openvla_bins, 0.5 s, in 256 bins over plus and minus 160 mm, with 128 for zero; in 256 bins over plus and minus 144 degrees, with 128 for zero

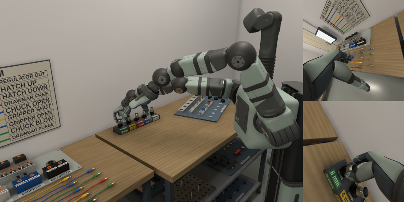R -194 125 1551, 4 94 35, -88 -14 46, 17, tips 13 23 104, 20 52 105, 6 54 105, -8 36 47. L -54 77 1016, 3 94 35, 100 -3 -1, 81, tips 13 10 103, 18 -89 104, 3 -89 105, -11 -90 102. Base. Camera 1579, -3 -94 -35

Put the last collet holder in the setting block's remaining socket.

128 129 129 128 128 128 9 126 115 132 129 133 130 128 133 130 128 128 128 128 128 128 128 128 128 255 128 128 128 128 128 128 128 128 128 128 128 128 128 128 128
